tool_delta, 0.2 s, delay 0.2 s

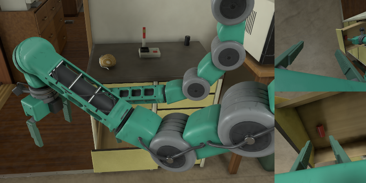R -88 835 870, 17 98 1, -8 1 100, 54. L -244 485 538, -2 100 8, 52 -6 85, 104. Base. Camera 953, 0 55 84, 100 0 0

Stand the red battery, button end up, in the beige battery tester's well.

R505503534500500498500 L500500500 B500500500
